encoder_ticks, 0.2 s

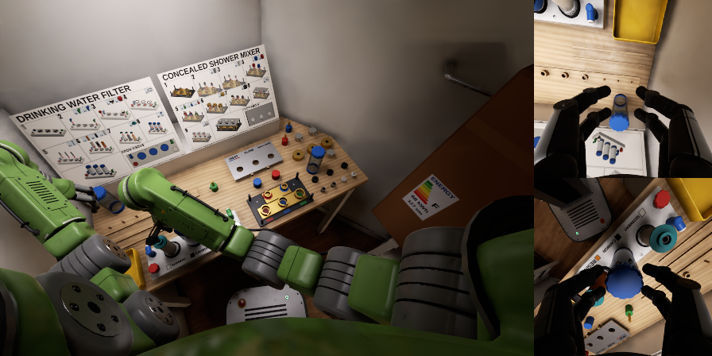R joints -58 21 24 66 123 145 112, 349 229 176, 0 0 -100, 36 93 0, 54, tips 18 -35 147, 18 35 146, -18 36 147, -18 -35 147. L joints 43 1 64 46 123 144 16, 425 519 217, 0 0 -100, -43 90 0, 34, tips 19 25 147, 18 -25 146, -18 -25 146, -18 25 147. Torso joints 835. Base. Camera 100 -4 845, 51 -6 -86, -12 -99 0
1391,2282,2327,2804,3443,3693,3318,54,18,-35,147,18,35,146,-18,36,147,-18,-35,147,2537,2060,2778,2568,3448,3686,2226,34,19,25,147,18,-25,146,-18,-25,146,-18,25,147,835,0,0,2048

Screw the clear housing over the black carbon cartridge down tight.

1392,2265,2371,2768,3457,3677,3028,54,18,-35,147,18,36,147,-18,35,147,-18,-35,146,2537,2060,2778,2568,3448,3685,2226,35,19,26,147,18,-25,146,-18,-25,147,-18,25,147,835,0,0,2048
